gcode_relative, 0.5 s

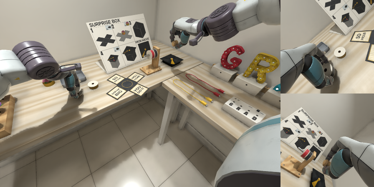R 618 -589 202, 46 -30 -84, 86 -8 50, 9, tips 22 38 153, 24 79 154, 9 56 78. L 777 -75 43, 0 0 -100, -94 34 0, 38, tips 22 -27 153, 30 -85 154, 6 -85 154. Camera 243 -52 433, 57 -46 -69, -63 -78 0

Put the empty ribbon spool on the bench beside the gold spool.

T1 G91 G1 X0.0 Y0.0 Z0.0 A0.0 B0.0 C0.0 S0.0
T2 G91 G1 X0.0 Y1.6 Z-8.5 A0.0 B0.0 C0.0 S23.4
